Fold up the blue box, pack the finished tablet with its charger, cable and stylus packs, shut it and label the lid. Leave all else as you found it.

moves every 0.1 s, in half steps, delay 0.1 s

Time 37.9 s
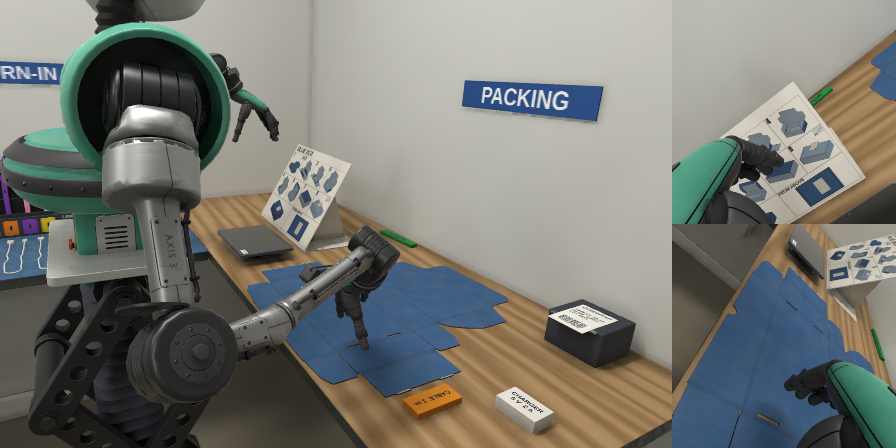C518 R514609447511599506473497596096t515488623i521606624m504606625r487607622l472604602e463571362 L449542591500600500412500453096t515512623i521394624m504394625r487393622l472396602e372550553

R490494479503514520500
R493494484503508514500
R496496490503506508500
R497498494
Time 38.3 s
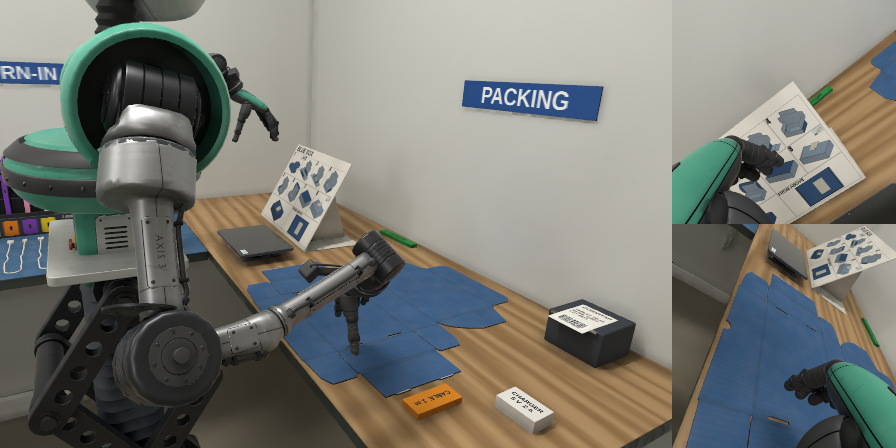C518 R512608443499600509482491598096t515488623i521606624m504606625r487607622l472604602e459571360 L449542591500600500412500453096t515512623i521394624m504394625r487393622l472396602e372550553

R499498499
R500498500499500501500
hold
hold
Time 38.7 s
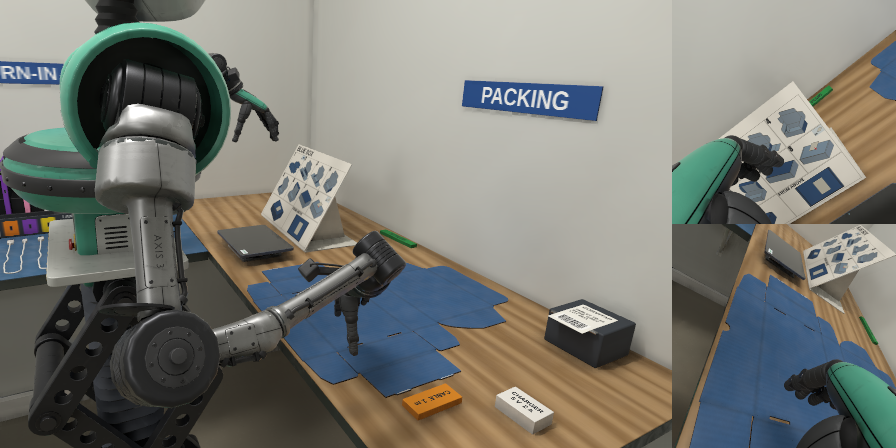C518 R512607443498600509483491598096t515488623i521606624m504606625r487607622l472604602e459571360 L449542591500600500412500453096t515512623i521394624m504394625r487393622l472396602e372550553

hold
Li499500500m500510500r500504501
Li497500500m500534493r500524499l501512505
Li495500500m501555471r501557481l504543504
Li495500500m502548457r502559455l507562480
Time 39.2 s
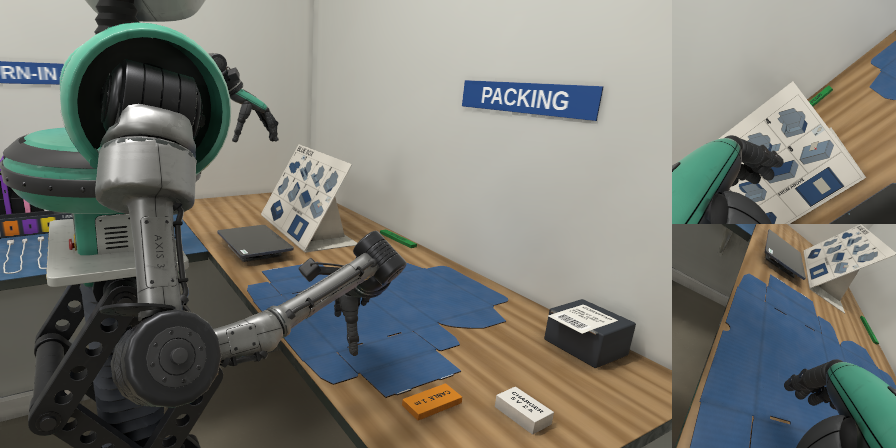C518 R512607443498600508483491598096t515488623i521606624m504606625r487607622l472604602e459571360 L449542591500600500412500453096t515512623i520394624m504408624r487402623l472398604e372550553

Lm502526462r503537450l505549456
Lm501507480r501510466l503521458
Lm500502493r501501487
Lm500500495r500500495l501500495
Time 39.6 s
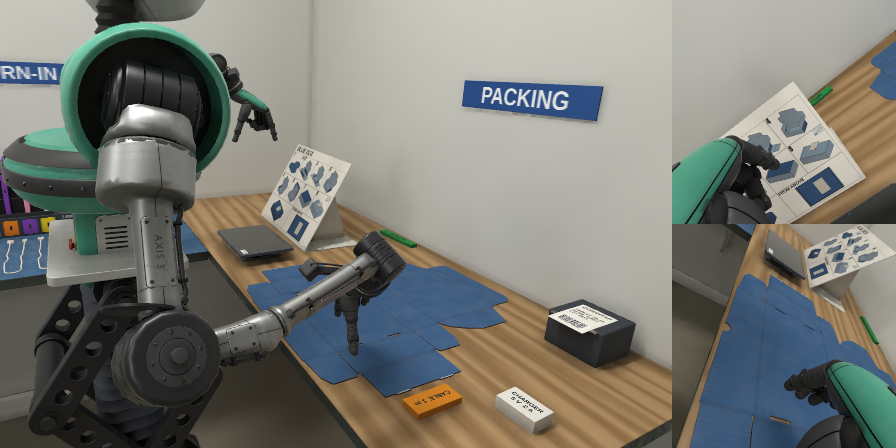C518 R512607443498600508483491598096t515488623i521606624m504606625r487607622l472604602e459571360 L449542591500600500412500453072t515512623i515395624m506456579r490460571l478462568e372550553

R500500500 Ll501500498
Rm500499500 Ll501500498
Ri498500500m500488501r500493501l500499501
Ri496500500m500457488r500467498l502482507 Ll500500499
